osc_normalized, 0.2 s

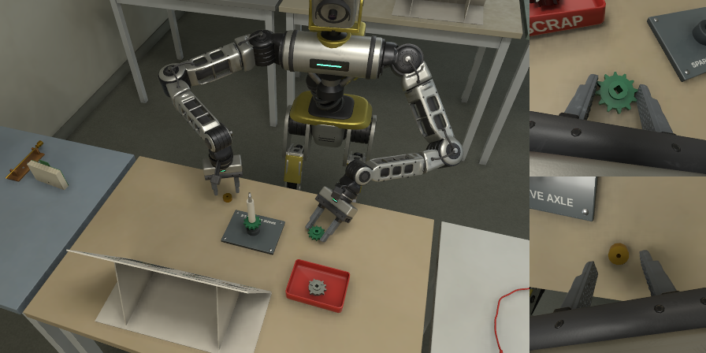R 428 -255 50, 0 0 -100, 35 -94 0, 55. L 504 41 17, 62 -45 -64, -58 -81 0, 50. Base. Camera 1282 129 1070, -66 -20 -72, -24 97 -5

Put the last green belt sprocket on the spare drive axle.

[0.000, 0.000, 0.000, 0.000, 0.000, 0.000, 0.00, 0.004, -0.015, 0.121, 0.000, 0.000, 0.000, 0.20, 0.000, 0.000, 0.000]
